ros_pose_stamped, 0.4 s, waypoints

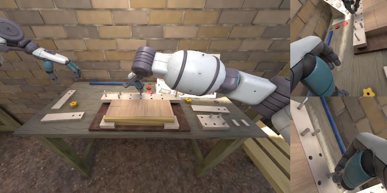R 745 117 111, 30 -21 -93, 73 68 8, 0, tips 23 47 153, 25 69 154, 9 55 78. L 690 529 175, 1 0 -100, -57 82 0, 68, tips 21 -14 153, 29 -102 155, 6 -102 155. Camera 262 13 428, 79 12 -60, 15 -99 0
right_pose: {position: {x: 0.7449, y: 0.1168, z: 0.1106}, orientation: {x: 0.397, y: 0.899, z: -0.037, w: 0.180}}
right_gripper: {position: 0.0000}
right_thumb: {thumb_x: 0.0227, thumb_y: 0.0473, thumb_z: 0.1525}
right_index: {index_x: 0.0248, index_y: 0.0688, index_z: 0.1544}
right_middle: {middle_x: 0.0090, middle_y: 0.0554, middle_z: 0.0785}
left_pose: {position: {x: 0.6902, y: 0.5291, z: 0.1750}, orientation: {x: -0.300, y: 0.954, z: 0.001, w: 0.003}}
left_gripper: {position: 0.0681}
left_thumb: {thumb_x: 0.0214, thumb_y: -0.0137, thumb_z: 0.1530}
left_index: {index_x: 0.0295, index_y: -0.1023, index_z: 0.1550}
left_middle: {middle_x: 0.0058, middle_y: -0.1022, middle_z: 0.1546}

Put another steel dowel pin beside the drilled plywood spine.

right_pose: {position: {x: 0.7462, y: 0.1138, z: 0.1118}, orientation: {x: 0.398, y: 0.900, z: -0.031, w: 0.174}}
right_thumb: {thumb_x: 0.0260, thumb_y: 0.0637, thumb_z: 0.1468}
right_index: {index_x: 0.0275, index_y: 0.0522, index_z: 0.1481}
right_middle: {middle_x: 0.0090, middle_y: 0.0555, middle_z: 0.0793}
left_pose: {position: {x: 0.6903, y: 0.5288, z: 0.1748}, orientation: {x: -0.300, y: 0.954, z: 0.002, w: 0.003}}
left_gripper: {position: 0.0687}
left_thumb: {thumb_x: 0.0215, thumb_y: -0.0131, thumb_z: 0.1531}
left_middle: {middle_x: 0.0059, middle_y: -0.1024, middle_z: 0.1547}
